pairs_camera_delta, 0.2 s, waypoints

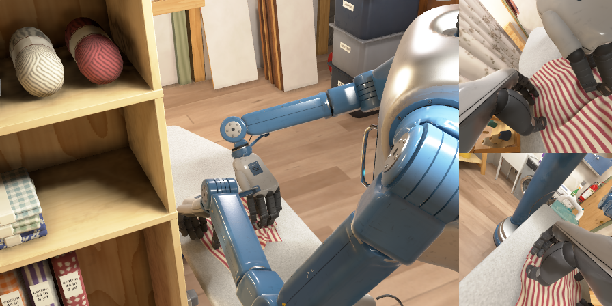R 108 185 1789, 5 85 53, 52 43 -74, 33, tips 22 39 175, 29 91 177, 6 96 177, -17 99 173, -39 95 155. L -61 243 1712, 5 83 56, 53 45 -72, 52, tips 21 -27 176, 29 -108 178, 6 -92 178, -18 -93 173, -39 -100 155. Camera 2028, -5 -84 -54

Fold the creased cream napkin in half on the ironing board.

R: position x=+0 y=+2 z=+1 rotation rx=+0.4 ry=+0.3 rz=+0.4 grip=-21 thumb thumb_x=+1 thumb_y=+13 thumb_z=-2 index index_x=+0 index_y=-9 index_z=-1 middle middle_x=+0 middle_y=-6 middle_z=-1 ring ring_x=+0 ring_y=-2 ring_z=-1 little little_x=+0 little_y=-5 little_z=+0 | L: position x=+0 y=+3 z=+2 rotation rx=-0.6 ry=+0.1 rz=-0.3 grip=-27 thumb thumb_x=+1 thumb_y=-21 thumb_z=-3 index index_x=+0 index_y=+11 index_z=-2 middle middle_x=+0 middle_y=+4 middle_z=-2 ring ring_x=+0 ring_y=-1 ring_z=+0 little little_x=+0 little_y=+1 little_z=+0
